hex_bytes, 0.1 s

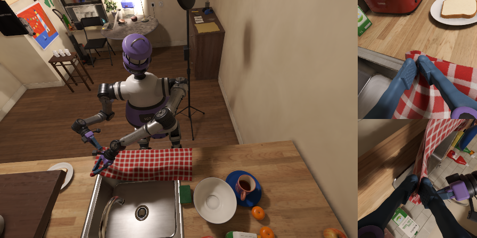R -588 926 527, 65 48 -59, 52 -85 -11, 2. L -548 903 364, -71 50 -50, -57 0 82, 4. Camera 1004, -5 78 63, 100 6 0

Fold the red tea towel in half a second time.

7DE8C97CE89F883711FFF8847BB7508127F8802EFD
